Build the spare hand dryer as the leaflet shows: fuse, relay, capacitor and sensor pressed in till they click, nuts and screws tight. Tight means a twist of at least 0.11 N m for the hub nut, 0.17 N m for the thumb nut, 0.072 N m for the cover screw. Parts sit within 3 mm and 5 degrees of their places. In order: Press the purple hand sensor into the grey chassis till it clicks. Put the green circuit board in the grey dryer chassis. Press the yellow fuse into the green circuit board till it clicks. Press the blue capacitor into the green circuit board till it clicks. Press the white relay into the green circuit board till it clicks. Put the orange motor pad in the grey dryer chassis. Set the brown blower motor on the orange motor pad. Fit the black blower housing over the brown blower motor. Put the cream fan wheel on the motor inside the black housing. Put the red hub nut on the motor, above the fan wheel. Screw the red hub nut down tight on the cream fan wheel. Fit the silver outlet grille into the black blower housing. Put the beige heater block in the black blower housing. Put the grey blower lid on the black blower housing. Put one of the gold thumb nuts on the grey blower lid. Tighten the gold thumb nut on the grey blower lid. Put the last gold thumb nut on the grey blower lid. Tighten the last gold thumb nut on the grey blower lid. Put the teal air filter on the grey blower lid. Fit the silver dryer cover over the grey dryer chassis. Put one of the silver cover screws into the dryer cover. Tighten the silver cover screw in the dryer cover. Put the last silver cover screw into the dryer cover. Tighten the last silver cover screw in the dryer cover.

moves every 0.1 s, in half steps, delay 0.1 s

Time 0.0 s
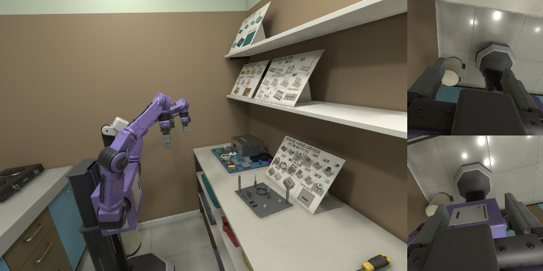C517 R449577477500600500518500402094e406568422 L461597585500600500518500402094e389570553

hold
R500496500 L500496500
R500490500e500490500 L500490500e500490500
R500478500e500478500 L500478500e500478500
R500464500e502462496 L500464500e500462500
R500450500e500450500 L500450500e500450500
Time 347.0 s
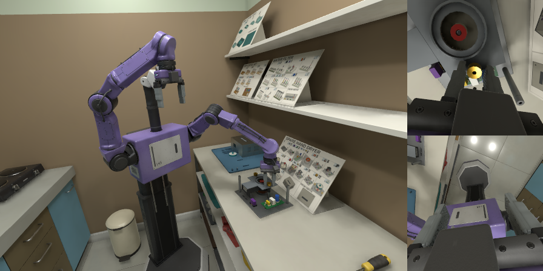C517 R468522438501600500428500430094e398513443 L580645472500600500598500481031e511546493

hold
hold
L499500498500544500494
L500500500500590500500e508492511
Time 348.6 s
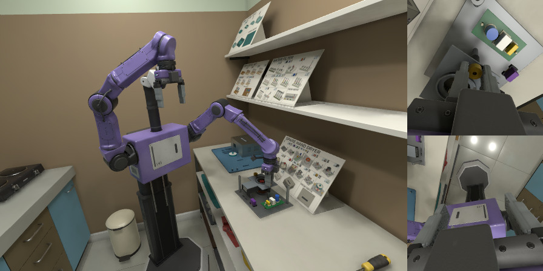C517 R468522438501600500428500430094e398513443 L580645472500600500412500452022e523540508

L500498500500652500500
L500498500500654500500
L500500500500654500500e533506545
L500500500500646500500
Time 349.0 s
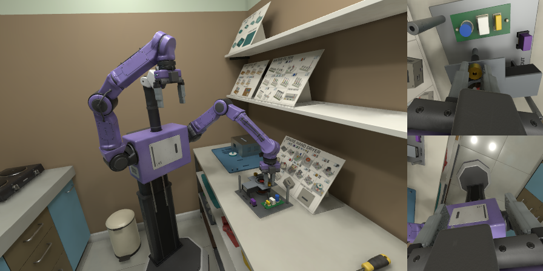C517 R468522438501600500428500430094e398513443 L579645472500600500402500520022e528540516

L502500499500608500500
hold
hold
hold
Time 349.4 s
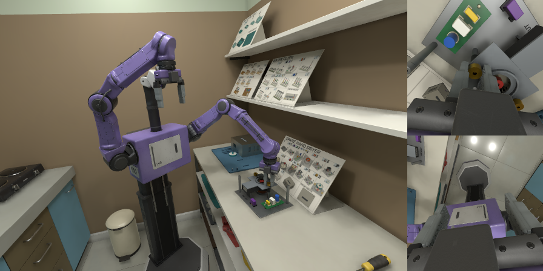C517 R468522438501600500428500430094e398513443 L579645472500600501421500562023e531541520

L502500499498504501504
hold
hold
hold
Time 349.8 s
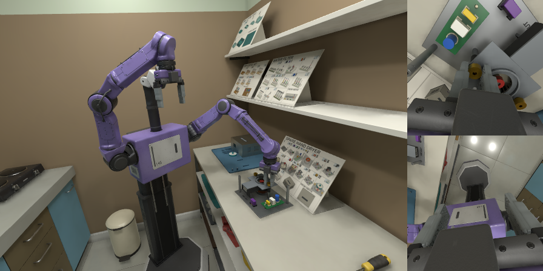C517 R468522438501600500428500430094e398513443 L579645472499600500423500564023e531541520

hold
L502500499500528500500
L502500499499552498500
L502500499499552498500
L503500500499534498500
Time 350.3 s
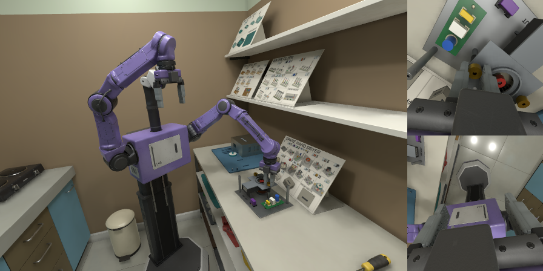C517 R468522438501600500428500430094e398513443 L579645472499600500433500575022e532542522

hold
L502500499500504500504
hold
hold
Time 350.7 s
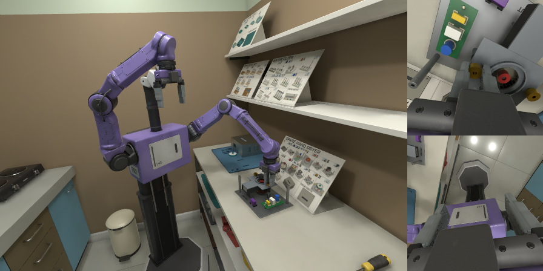C517 R468522438501600500428500430094e398513443 L579645472500600500442500581021e533542523

hold
hold
L502500499500498500514
hold
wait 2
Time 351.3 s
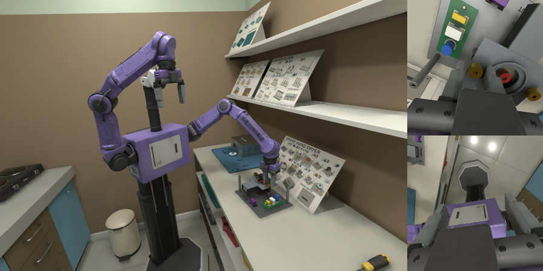C517 R468522438501600500428500430094e398513443 L580645472500600500442500581035e533542523

hold
hold
L498478504
L497458510500496500503
L494450529500486500500
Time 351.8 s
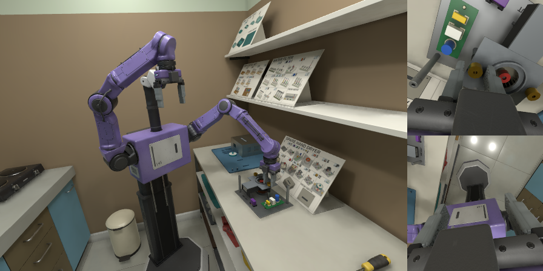C517 R468522438500600500428500430094e398513443 L580643472500600500441500581037e532541524

L490456554498476501496
L484474588498460501500
L480490616498448504500
L477502635498438504500
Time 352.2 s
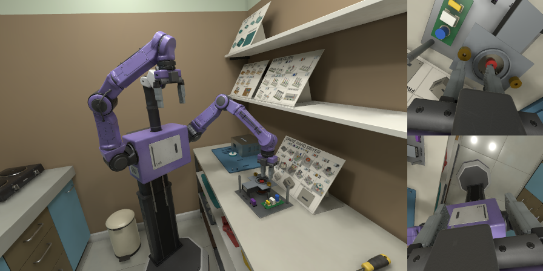C517 R468522438501600500428500430094e398513443 L578637483500600499428501570033e528534531

L474508645498434504500
L473510648498432504500
L473512648497432502497
L473512648497432502507
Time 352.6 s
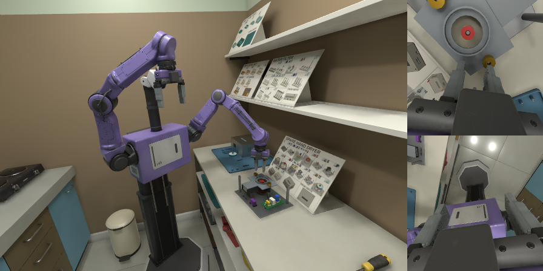C517 R468522438501600500428500430094e398513443 L574639508499600496407500536030e523528543

L474512649498432501500
L474512649498432501500e462476550
L474512649498432501500e462476530
L474512649498432501500e467478512
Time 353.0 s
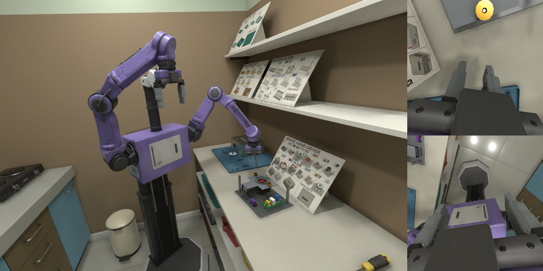C517 R468522438500600500428500430094e398513443 L570640528500600494400500505030e517524552

L474510649497432500500e472482498
L477510650497432500503e480488492
L477510650497432500500e490494490
L477510650497432500495e501500492
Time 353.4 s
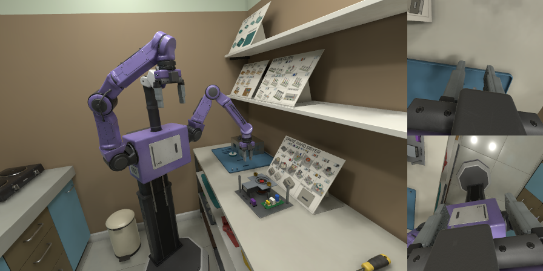C517 R468522438501600500428500430094e398513443 L566642551502600492405499470033e514521552

L477510650499432498500e511506495
L477510650499432498500e520512498
L477510650498432497500e529520499
L478510651498434497500e538526502
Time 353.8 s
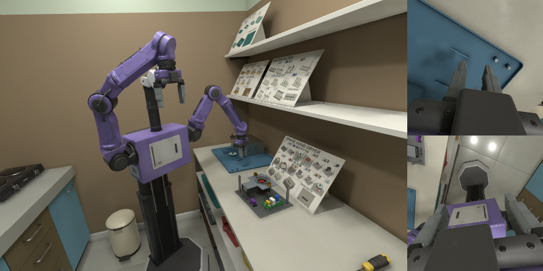C517 R468522438501600500428500430094e398513443 L563644576506599492425499434028e516523552

L478510651499434496500e548534505
L478512651500432497500e553542511
L478510651500432497500e550544525
L477510652500432497500e549550536
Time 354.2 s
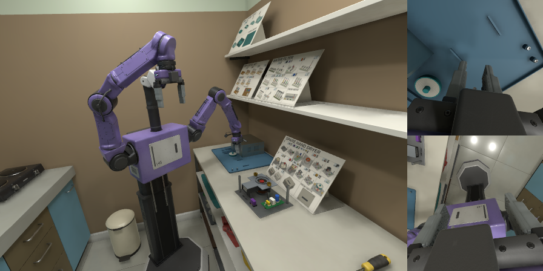C517 R468522438501600500428500430094e398513443 L560646596510599493449499414028e523528554

L477510650499434496500e541550550
L477510645499436496500e532550558
L477510632501440494500
L481508607502452496500e521542546
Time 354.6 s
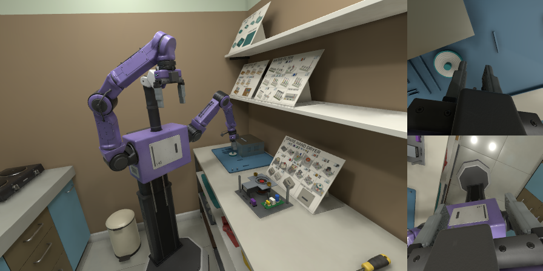C517 R468522438501600500428500430094e398513443 L556647619514599497481499402028e529536562

L486506579502464499500e521536529
L491504546502478499500e518528512
L496502522
hold
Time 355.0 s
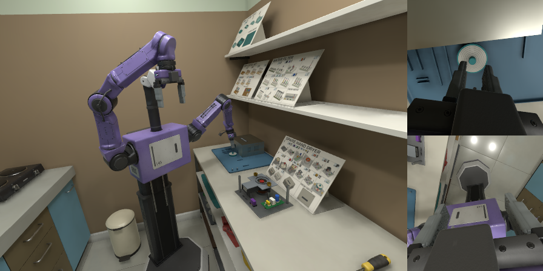C517 R468522438501600500428500430094e398513443 L555648629515599499497500400028e532541566

hold
hold
L497522500
L497544500
L497566500
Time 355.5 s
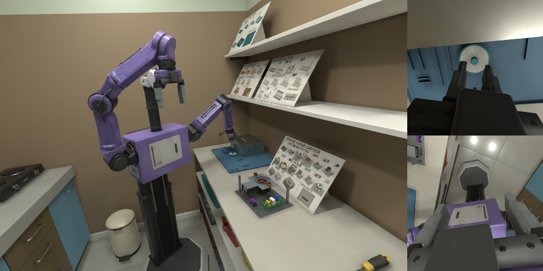C517 R468522438501600500428500430094e398513443 L554650629515599500497500400028e532542567

L498572501
L500566500
L500554500
L500534500
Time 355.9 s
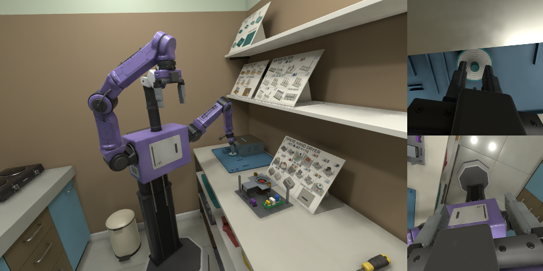C517 R468522438501600500428500430094e398513443 L554660630515599499497500400028e533547572

hold
hold
L500500500500500500472
hold
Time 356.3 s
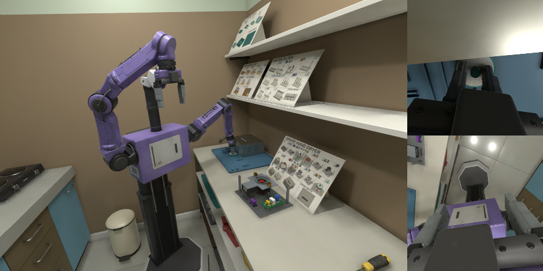C517 R468522438501600500428500430094e398513443 L554663630515599500497500400025e533548573

hold
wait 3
L500486500
L500472500
L499462498
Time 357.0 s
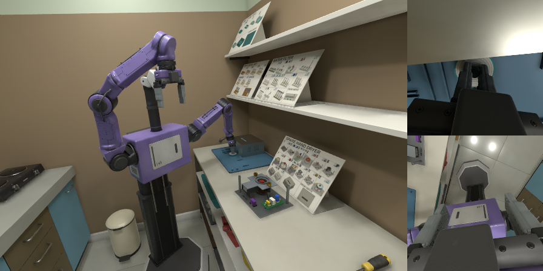C517 R468522438500600500428500430094e398513443 L554662630515599500497500400014e533547572

L499464498
L499476498
L500486500
hold
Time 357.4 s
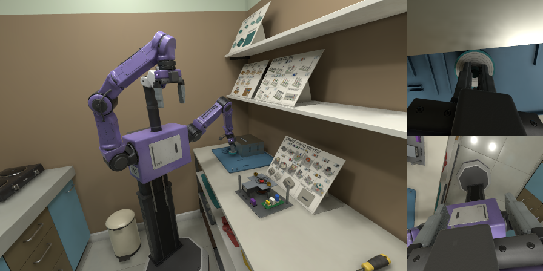C517 R468522438501600500428500430094e398513443 L554657629515599500497500400014e533545570

hold
hold
hold
L504494475500504500500
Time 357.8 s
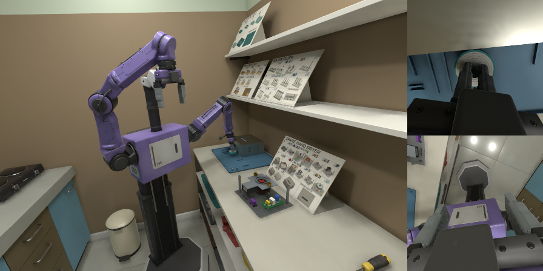C517 R468522438501600500428500430094e398513443 L554657629515599499497500400014e533545570

L507490448500510500500
L513482409500516500500e496462439
L515476381500522500500
L519472363500526500500
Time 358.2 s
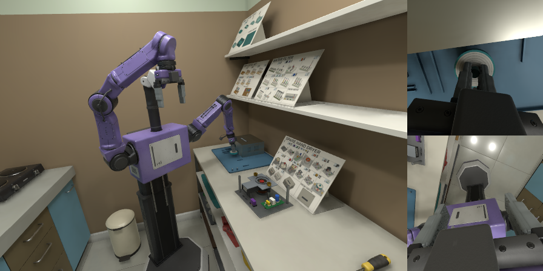C517 R468522438500600500428500430094e398513443 L556654616515599499489500401014e532540563

L519470356500528500500
L519472353498528501500
L519472353498528501500e471458402
L519472353498528501500
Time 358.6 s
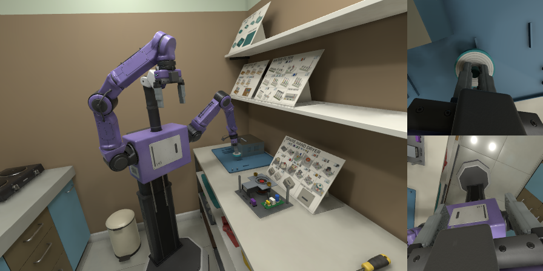C517 R468522438501600500428500430094e398513443 L559650597515599497477501403014e528532549

L519470353498528501500
L521470352498528501500
L521470352498528501500
L521472352500528500500e451482405
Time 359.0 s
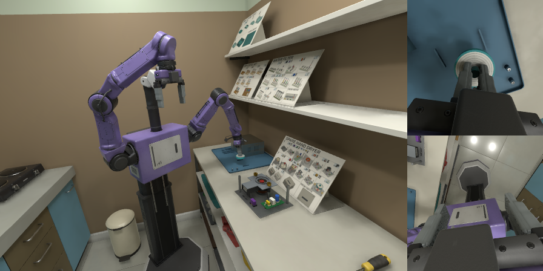C517 R468522438500600500428500430094e398513443 L563646574514599495462500407014e522527535

L519472353500528500500e449488406
L519472353500528500500e446492408
L521470352498528501500e445496417
L520470350498528501500
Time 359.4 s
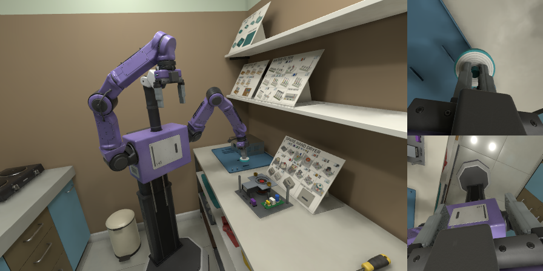C517 R468522438500600500428500430094e398513443 L566641549513599493448501415014e514526520

L521470352498526501500
L521470352498528501500
L521472352498528501500e452508444
L521476352498528501500e459514446
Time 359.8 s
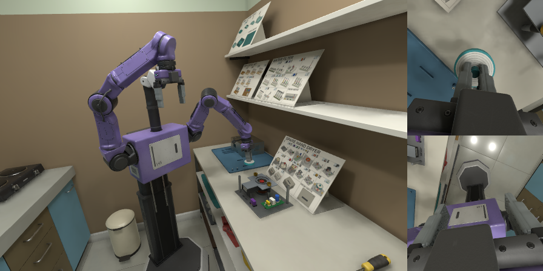C517 R468522438500600500428500430094e398513443 L569637529511599492437501422014e505526510

L520480350498528501500e468516452
L522486349497528500500e481512470
L522492349499528498500e492510479
L520500357499526498500e506510491
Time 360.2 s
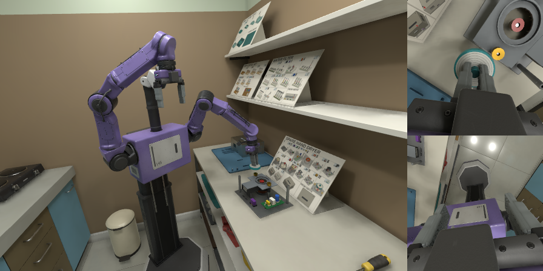C517 R468522438501600500428500430094e398513443 L572635507510599490426500432014e501529503

L518504368499524498500e513514488
L514508393498520501500e515518487
L511510420498514501500
L506508454
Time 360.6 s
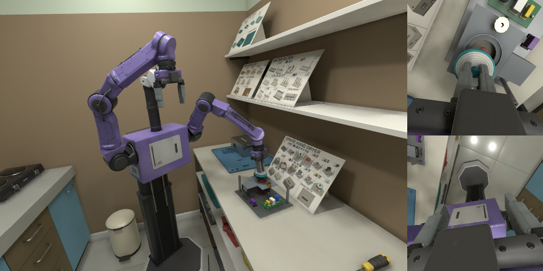C517 R468522438501600500428500430094e398513443 L575636489508599489419500441014e503531501

L504504478499504498500
hold
hold
L500500500
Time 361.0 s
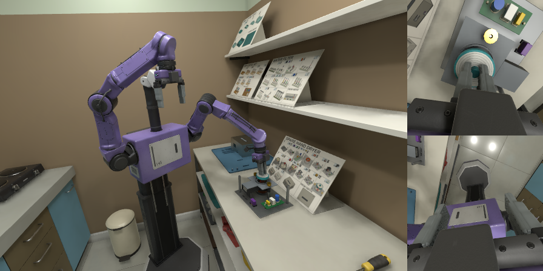C517 R468522438501600500428500430094e398513443 L575636486509599489418501443014e503532500

hold
L500502500
L497510500
L496520501
L496528501
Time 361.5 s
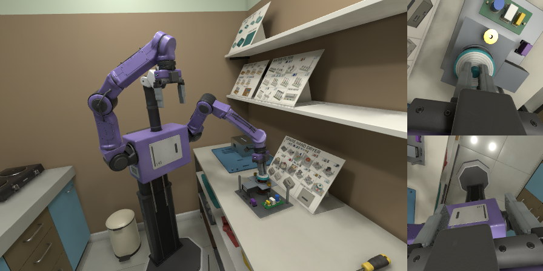C517 R468522438501600500428500430094e398513443 L575638486509599489418501443014e504532500

L497528500
L500526500
L500522500
hold
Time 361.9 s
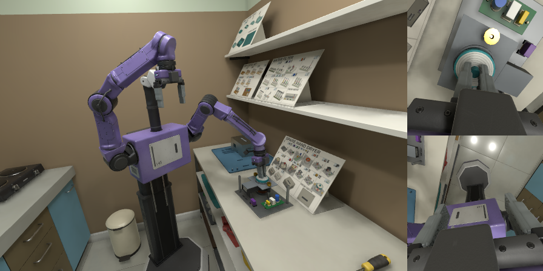C517 R468522438501600500428500430094e398513443 L575642486509599489418501443014e506534500

hold
L499502498
hold
hold
L500502500500500500515
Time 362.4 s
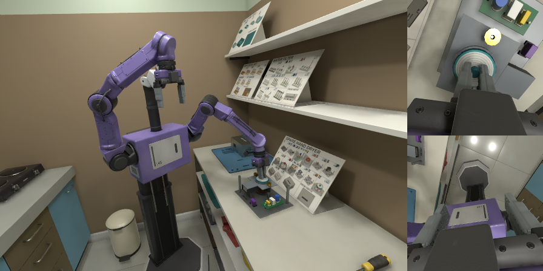C517 R468522438501600500428500430094e398513443 L575643486509599488418501443014e506534500

L500502500500500500514
hold
hold
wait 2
L500476497
